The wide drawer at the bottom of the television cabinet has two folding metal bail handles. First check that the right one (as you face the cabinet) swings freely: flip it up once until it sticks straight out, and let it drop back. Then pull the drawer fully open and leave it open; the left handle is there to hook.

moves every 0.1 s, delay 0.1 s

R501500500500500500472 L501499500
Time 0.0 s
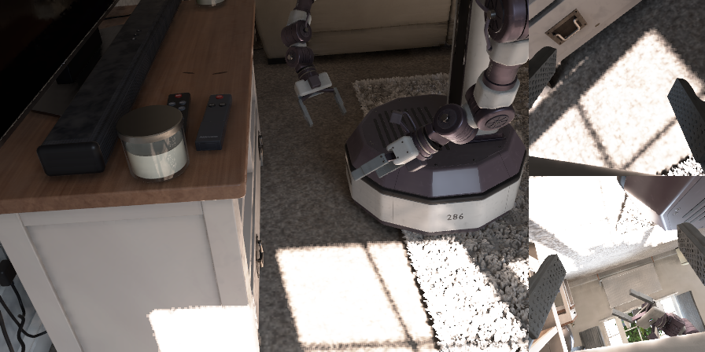C534 R534696608530561427595488529104e539603698 L546674498428565523562544565104e608571462

R502504501503504497500
R498505501507511491500
R493507502512521485500 L501501501
R490510503516530479500 L501501501
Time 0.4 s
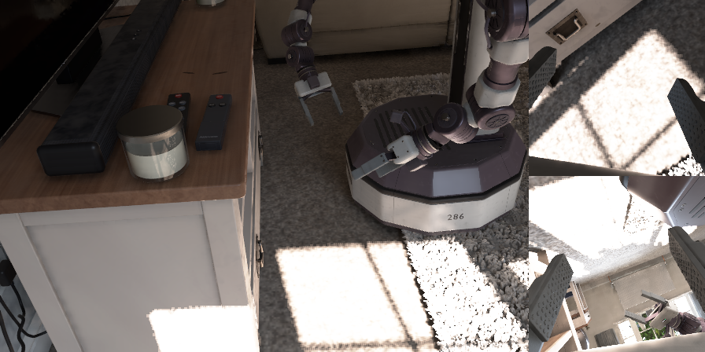C534 R533698609527564428596476514079e541604699 L546675498428566524562544565104e608571462

R489512504518536476500
R488512504517538475500
R488512504516539476500
R488512504514540477500
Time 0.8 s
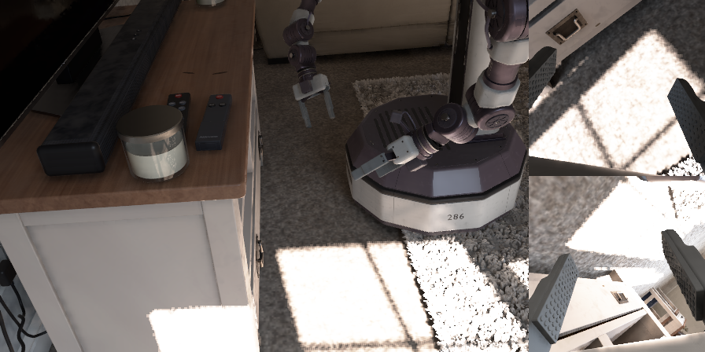C534 R528702610515574434577449460076e545608700 L546675498428566524562544565104e609571462

R488512504513541479500
R488512504511542479500
R488511504510543480500
R487511504508544481500
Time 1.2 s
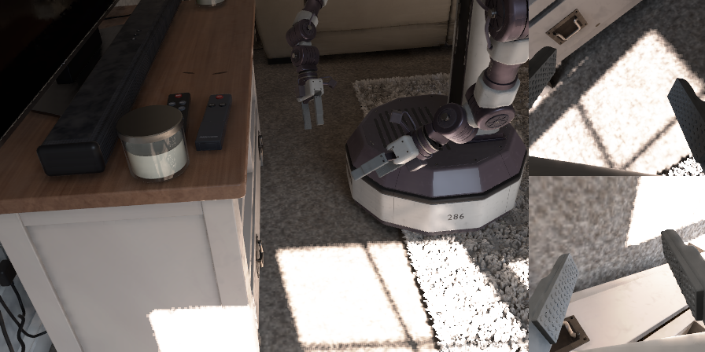C534 R522707612502582442525444421076e549613700 L546675498428566524562544565104e609571462

R487511504507545483500
R488511505505546483500
R488511505503546484500
R488511504502546486500
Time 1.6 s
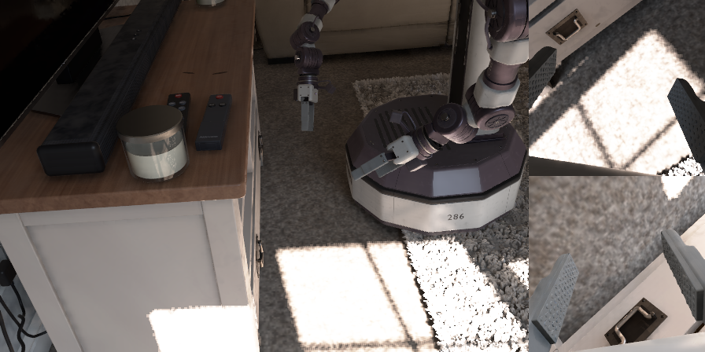C534 R517711613489587452462451421076e555619698 L546675498428565524562544565104e608571462

R487510504501546488500
R487510504499547489500e505516480
R487510505497547490500
R487510505496548491500
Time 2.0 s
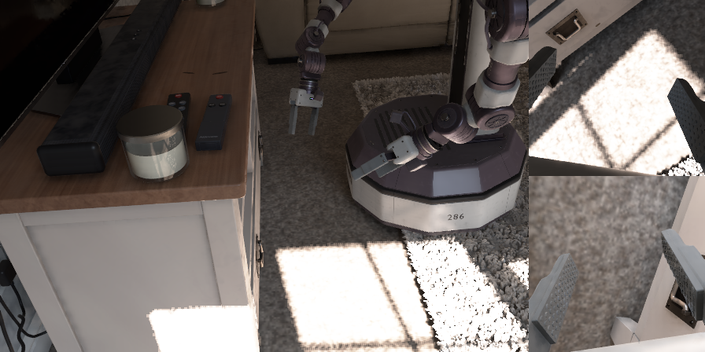C534 R511714615476589462416462462076e561625694 L546675498428565524562544565104e608571462

R487510506495548492500
R487509505493547494500
R488509505492547496500
R488509505491547498500
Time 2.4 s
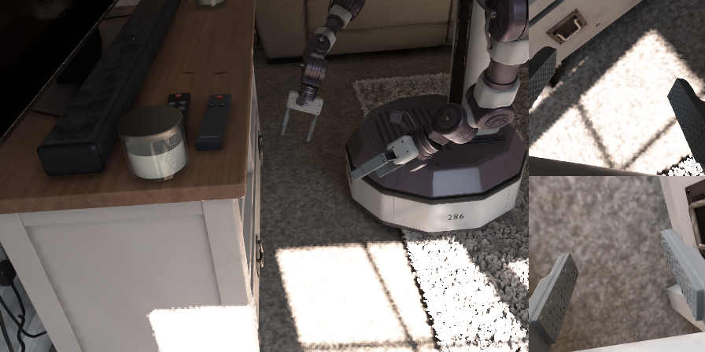C534 R506718617464590474408471525076e569632689 L546675498428566524562544565104e608571462

R487509505490547499500
R486509505488546500500
R486508505487547502500
R487508505486546504500
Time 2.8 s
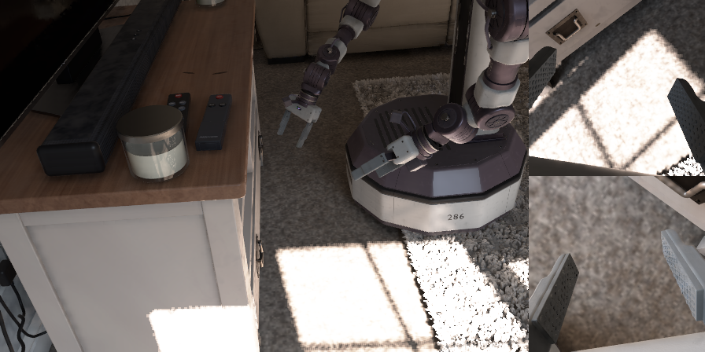C534 R501721619454588487442481579076e578639679 L546675498428566524562544565104e608571462

R488506505486543505500e505511461
R489506505487537506500e501508463
R491503504490528506500e498505468
R494502502492520505500
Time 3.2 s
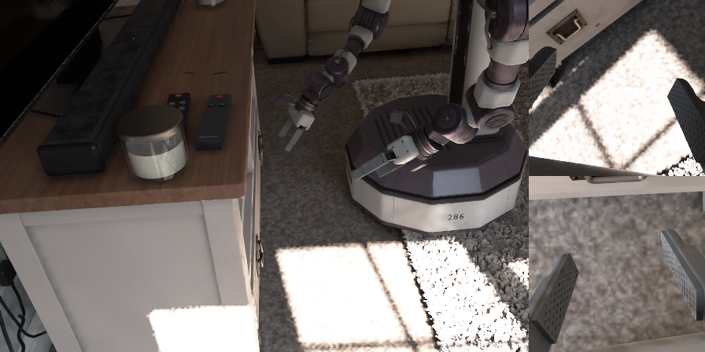C534 R497724621445584498490496599076e583643669 L546675498428566524562544565104e608571462

R496500502495512504500
hold
R499500501500501501500
R499499500
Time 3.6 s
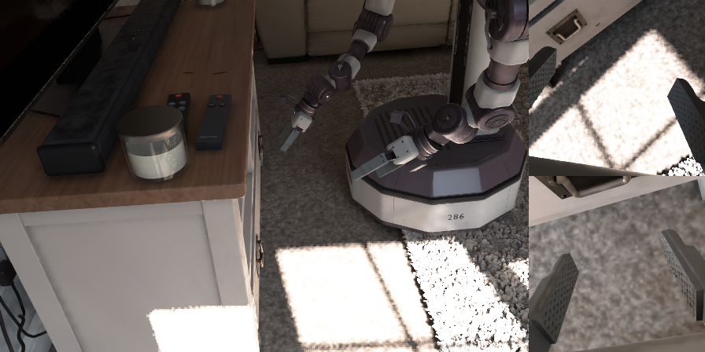C534 R496724621443582500501501600076e584643666 L546675498428565524562544565104e608571462

hold
R498500500
R487505500
R475509499501500501500
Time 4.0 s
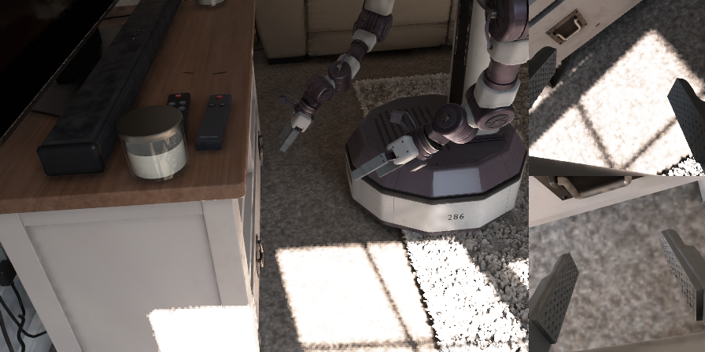C534 R494725621443582500501500600076e582643664 L546675498428565524562544565104e608571462

R469509499
R471507500
R477504502
R484502501
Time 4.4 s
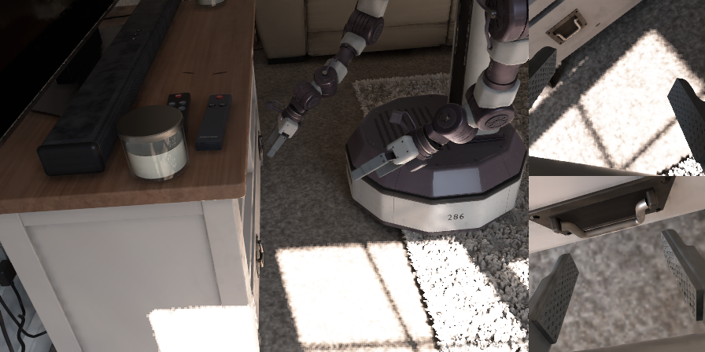C534 R483729620442582501501500600076e573641657 L546675498428566524562544565104e608571462

R490500502
R493499501
R497499502
hold
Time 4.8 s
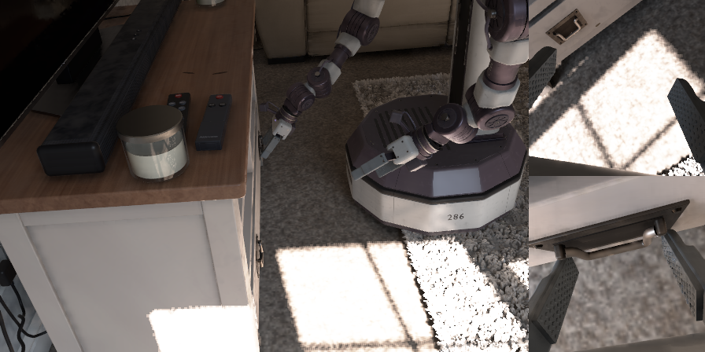C534 R479729620443582501501500600076e571640655 L546675498428565524562544565104e608571462

hold
R500498501501500500479
hold
hold
R501498502500500501500
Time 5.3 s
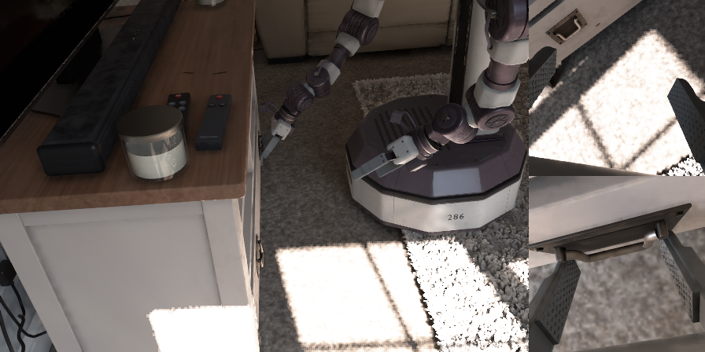C534 R479729620443582501501499600064e570640655 L546675498428565524562544565104e608571462

hold
hold
hold
R502498501
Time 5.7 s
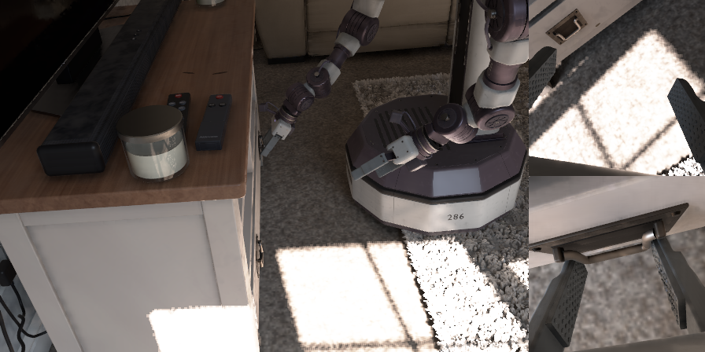C534 R479729621443582501501499600058e570640655 L546675498428565524562544565104e608571462

R505497500
R508496500
R510494500
R510493500
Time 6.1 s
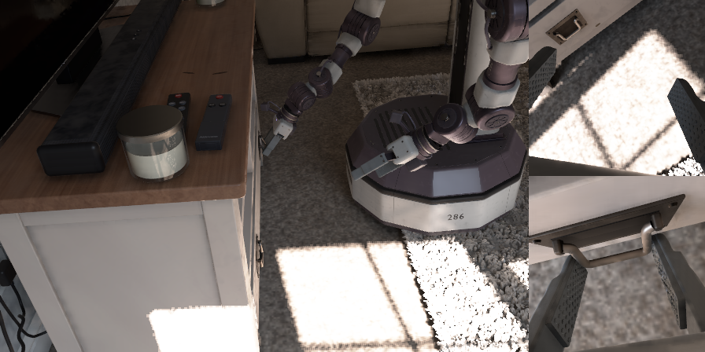C534 R481729621443582501501499600058e572641656 L546675498428565524562544565104e608571462

R509491500
R507491500
R505491500
R504492500
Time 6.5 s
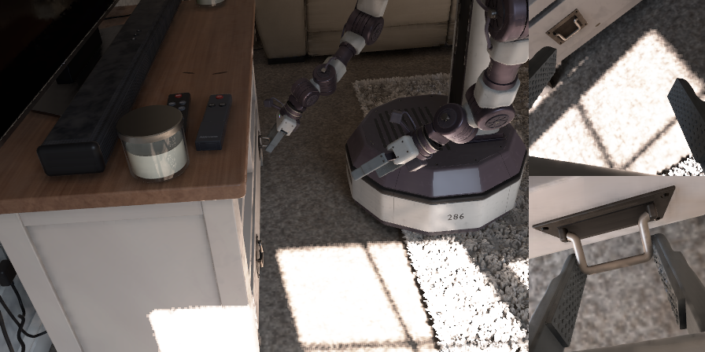C534 R484725620442582501501499600058e575642660 L546675498428565524562544565104e608571462

R503493500
hold
hold
R500496500
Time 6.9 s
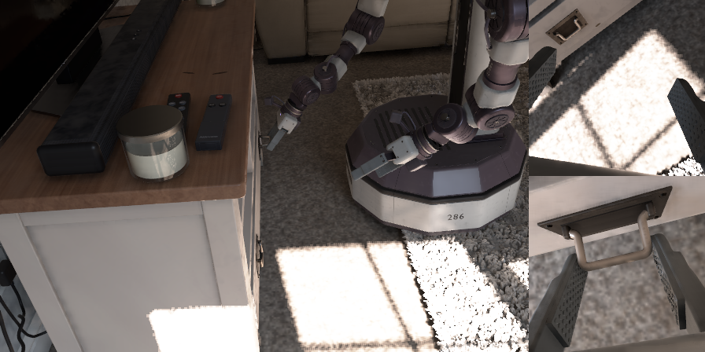C534 R484724620443582501501499600057e576642661 L546675498428566524562544565104e608571462

hold
hold
R501499501500500500500
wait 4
R501499501500500500500
hold
hold
R501499500500500501518 L493500499507493500460
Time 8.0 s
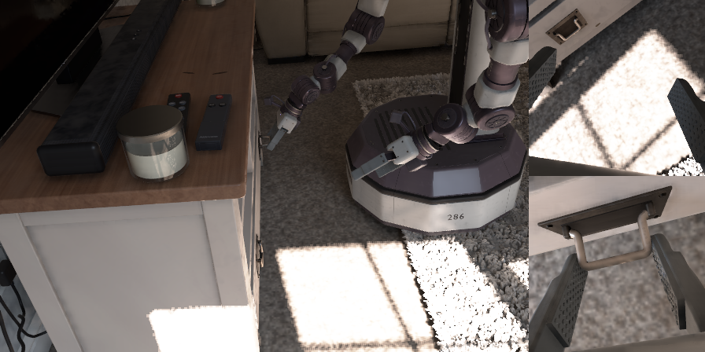C534 R484724620444583501501500600057e576642661 L546675498428565524562544565104e608571462

R503498501 L483500497515485501460
R511492504 L471500495524477501460
R519485511 L465501494530473501460
R526481525 L460500493535470502500
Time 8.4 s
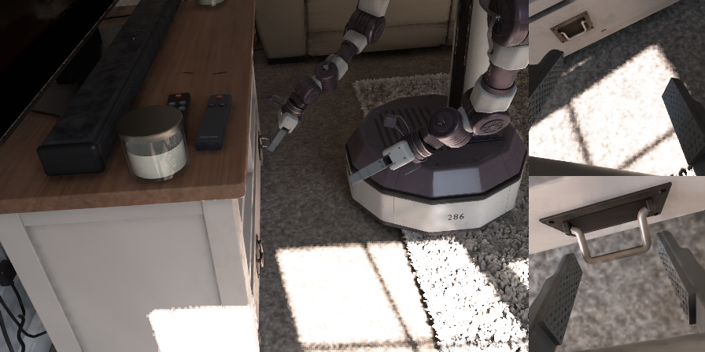C534 R487722621443582501501500600075e580642664 L538675497423559522545527585083e612577463

R526481540 L460499492537470503500
R522484553 L461499492538472503500
R517486557 L461499492539474503500
R512489560e512489538 L461500492539476504500
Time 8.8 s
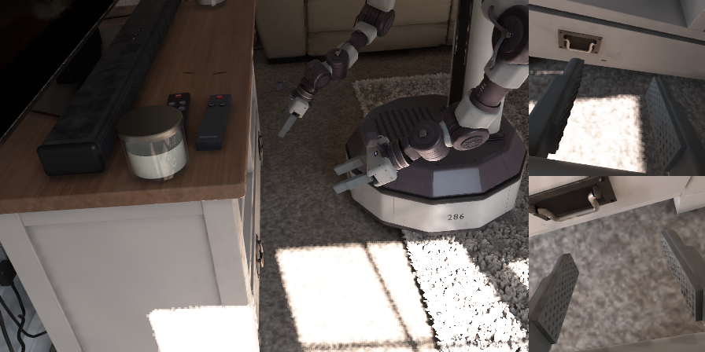C534 R496715636443582501501500600075e591641682 L522675493413546516507481598056e617590468

R509491561 L461499492540477505500
R506493563 L461499493541478506500
R504494561 L461499493542480506500
R503495561 L461499492543482507500
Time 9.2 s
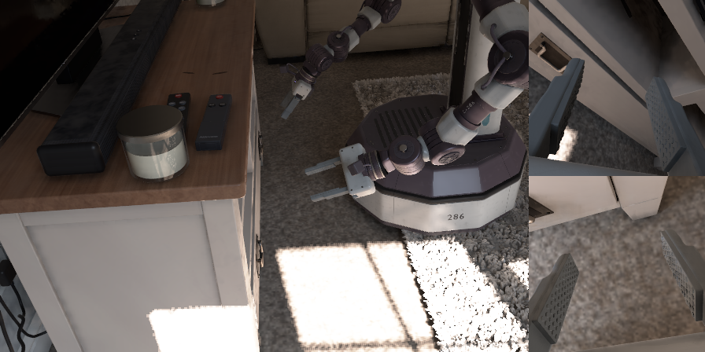C534 R499711657443582501501500600075e597636694 L508674490406534510486438577056e618601474

R503495560 L463499492542484508500
R502496555 L467499493539487507500
R501497547e486487517 L472500494533490507500
R500499534 L480499495525493505500
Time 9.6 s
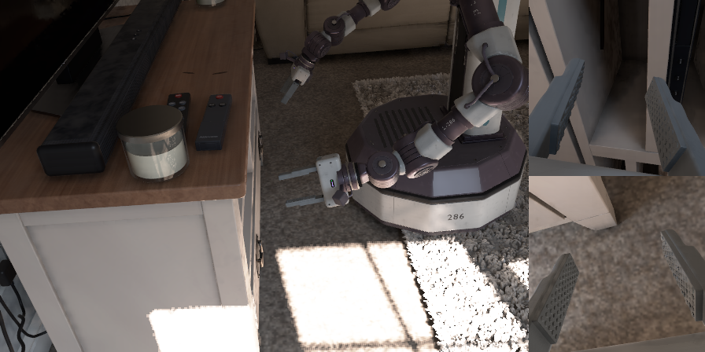C534 R499709682443582501501500600075e601627709 L491674486402518504483404522056e612620487

R500499524 L487501498517495503500
R501500512 L494500499508498502500
L499501500503499501500
L502500499
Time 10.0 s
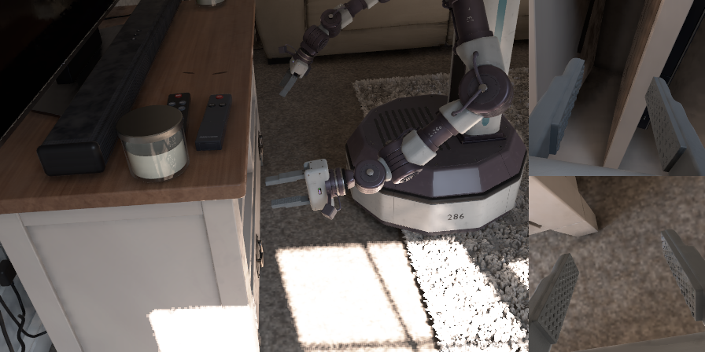C534 R499708690443582501501500600075e600625712 L486674485401512502488401500056e610623491

hold
hold
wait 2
R502502501 L503501500
hold
